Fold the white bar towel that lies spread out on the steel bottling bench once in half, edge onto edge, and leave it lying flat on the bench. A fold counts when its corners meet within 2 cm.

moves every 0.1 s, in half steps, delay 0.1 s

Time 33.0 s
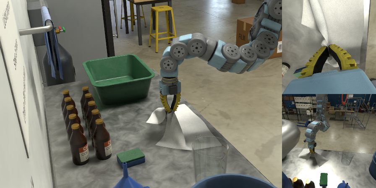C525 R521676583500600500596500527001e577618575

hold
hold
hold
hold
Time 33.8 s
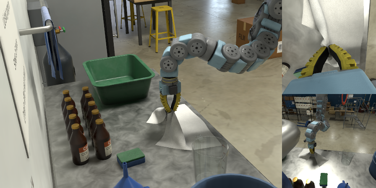C525 R521676583500600500596500527001e577618575

hold
hold
hold
hold
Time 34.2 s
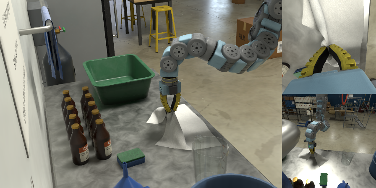C525 R521676584500600500596500527001e577618575

hold
hold
hold
hold
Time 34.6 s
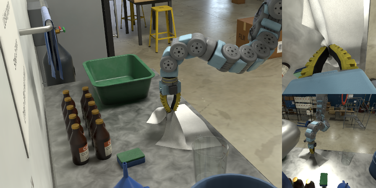C525 R521676584500600500596500527001e577618575

hold
hold
hold
hold
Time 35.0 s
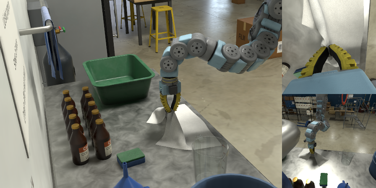C525 R521676583500600500596500527001e577618575

hold
hold
hold
hold
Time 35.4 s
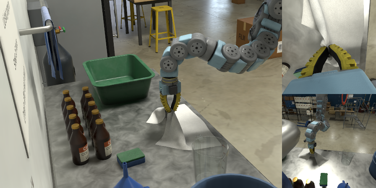C525 R521676583500600500596500527001e577618575

hold
hold
hold
hold
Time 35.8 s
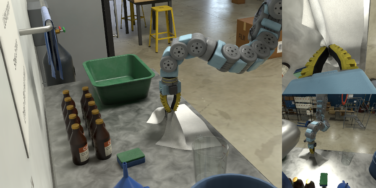C525 R521676583500600500596500527001e577618575

hold
hold
hold
R536502510
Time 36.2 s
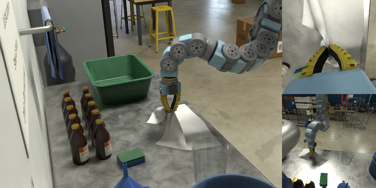C525 R521676583500600500596500527001e577618575

R572510521e561506474
R583532522e569516478
R568550520e562532491
R554566516
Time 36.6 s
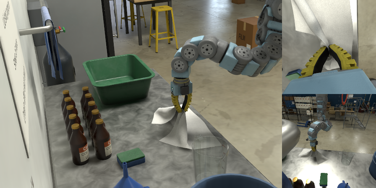C525 R537682588499600499596501527001e591622571

R543574513
R525556507
R512536505
R502520501
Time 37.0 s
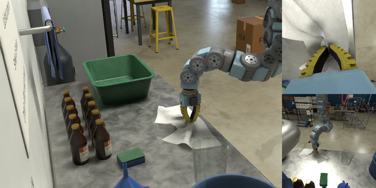C525 R543695589500600500596500527001e597628572

R501512502500500500530
R500506500
hold
hold
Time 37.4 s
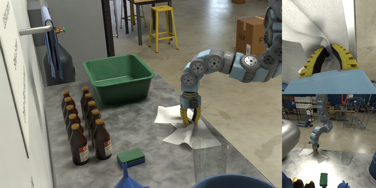C525 R543696589500600500596500527031e598629572

R500498500500500500509
R502486501
R501470502500502500508
R484448501500506500500
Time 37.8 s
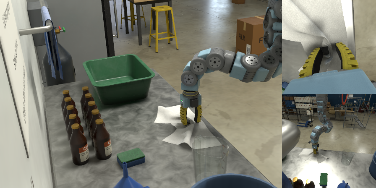C525 R544693590500600500597500526049e598628572

R461436501500510500507
R436452516500514500500
R424478532499514498507
R413494539499514498500
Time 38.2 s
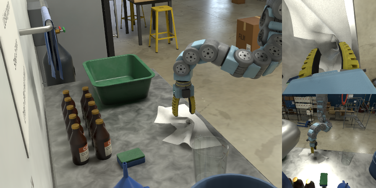C525 R531683593500600500599500517064e585623576

R412506535500514500507
R412510533499514502500
R417512530497512503500
R449506519497508503500
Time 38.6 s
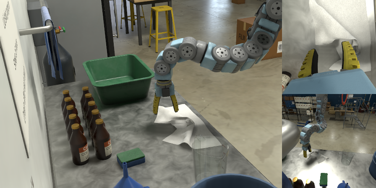C525 R512685600501600501600499507072e567622590

hold
R501502498
hold
R500502500500500500500
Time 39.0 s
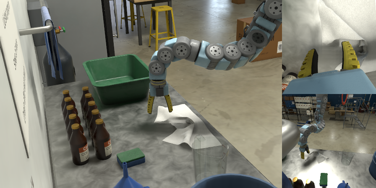C525 R510685601500600500600500506072e566621592

hold
R499508498500500500486
R498524494500502500500
R500534492500502500472
